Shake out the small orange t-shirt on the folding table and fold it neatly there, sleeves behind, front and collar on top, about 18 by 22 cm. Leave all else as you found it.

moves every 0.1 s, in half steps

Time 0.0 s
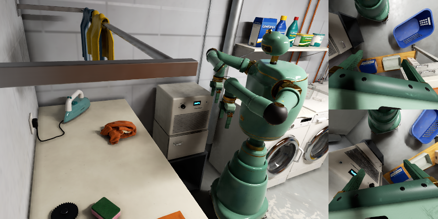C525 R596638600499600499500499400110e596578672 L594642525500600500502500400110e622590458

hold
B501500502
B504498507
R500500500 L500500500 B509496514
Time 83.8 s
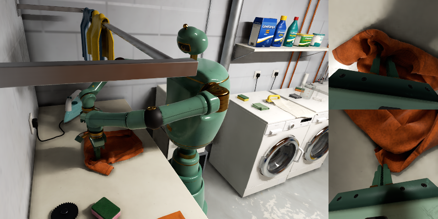C525 R403678535499600500481500402003e439589587 L430678476500600500449500586017e496604454

hold
L500500500
L500500500500500500493
hold
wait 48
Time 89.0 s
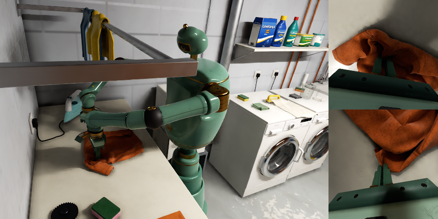C525 R403678535499600500481500402003e439589587 L430678475500600500449500586010e496604454

L501498501500500500495
L501498501500500500495
L500498500500500500495
L500500500
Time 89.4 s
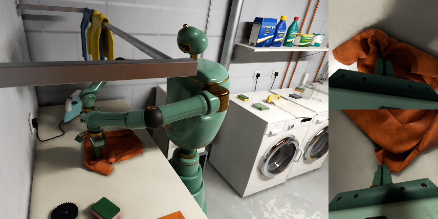C525 R403678535499600500481500402003e439589587 L430678476500600500449500586003e496604454

hold
hold
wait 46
R499496499 L499482499
R499494499 L493464496
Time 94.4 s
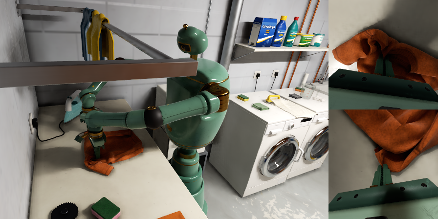C525 R403678534499600500481500402003e439589587 L430677475500600500449500586003e496603454

R499492499 L489458494
R497492500 L486458491500500503500
R497494500 L482462487499500507500
R499494499499498501500 L479466484496500510500
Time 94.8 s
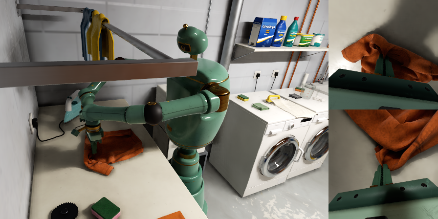C525 R402676534499600500481500402003e439588587 L427668473498600500449499586003e495598454

R497492497 L475470483494500511500
R496492499 L473474481493500513500
R497494500 L468482479493500516500
R499494499 L463492474491500517500
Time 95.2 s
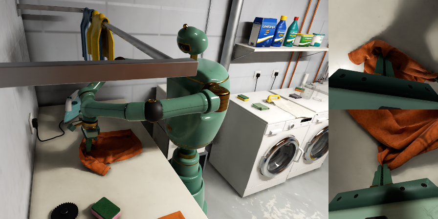C525 R401675534499600500482499402003e439588587 L421663470490599495449499586003e495596454

R499494499 L463498474491500517500
R497492500 L465500479491500520500
R497492500 L465508481491500520500
R499494499 L466516480491500520500
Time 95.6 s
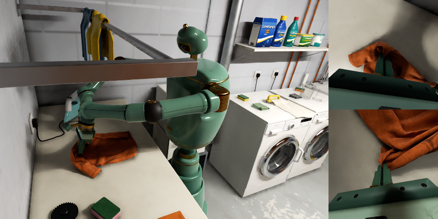C525 R401673533499600499482499402003e439587586 L412664464475596489450497586003e495598455

R499494499 L466522480491500520490
R497492500 L469520480491500520500
L482512487493500513500
hold
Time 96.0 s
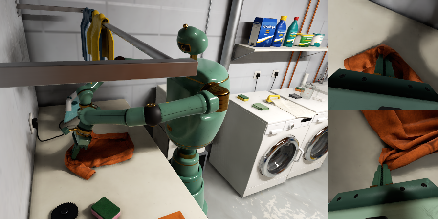C525 R400672533499600499482499402003e439587586 L406668461464592484450496587003e495602456

hold
hold
hold
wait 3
R523492509 L528480509503498497500
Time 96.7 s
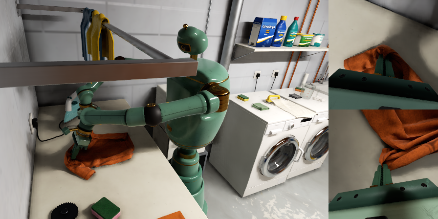C525 R400672533499600499482499402003e439587586 L406668461463592483451496587003e495602456

R544486516500500500500 L555464519504498493500
R551480517500502500500 L571456523504498490500
R551480517e500484540 L572458524506498489500
R549482519500504500500 L569460524506498489500
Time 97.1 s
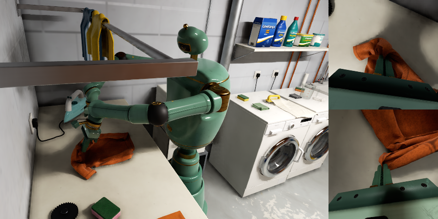C525 R410669536498600499481499402003e439581594 L419660465468594486450496586003e500593444

R547482519500506500500 L569462524506500489500
R549480519 L571464526506500489500
R552478519501504499500 L571466526504500487500
R554480520501504499500 L571470526506500486500
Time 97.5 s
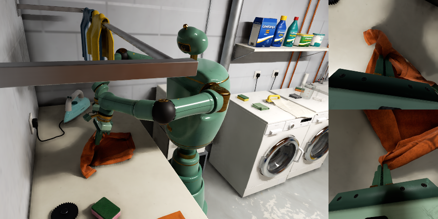C525 R419665539498600499478498403003e440577602 L432653470474596489449496586003e505587437

R552482521500504497500 L572474527506498486500
R552482521500504497500 L573476529506498486500
R552480521501506499500 L572476530507500484500
R552480521 L573474529507500484500
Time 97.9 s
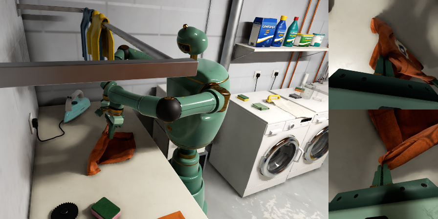C525 R431661545499600499473499404003e442573609 L448647477484599494449497586003e509582432

R552480521500504500500 L573472529506500486500
R548472520500506500500 L566464527506500486500
R542460517 L559452526506500486500
R538454516501504499500 L552444521506500486500
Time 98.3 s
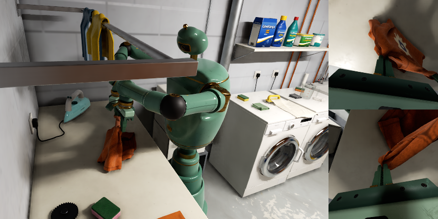C525 R441654549498600499470498405003e444569615 L462639483493600498449498586003e513578430

R535450513501504499500 L547438519504500487500
R534446511501504499500 L547436519504500487500
R531444511501504499500 L547434521506500489500
R531446511501506499500 L548434520506500489500
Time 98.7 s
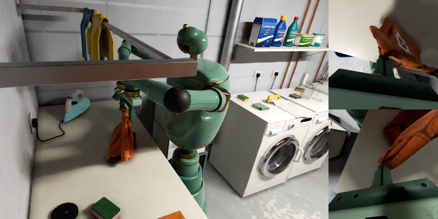C525 R449643551498600499467499406003e448563620 L472626487501600502449499586003e515571429

R532446510 L547434519504500487500
R528442509500504500500 L541432516506500486500
R521438507500506500500 L537428514506500486500
R517434506e523466511 L531424511504500487500
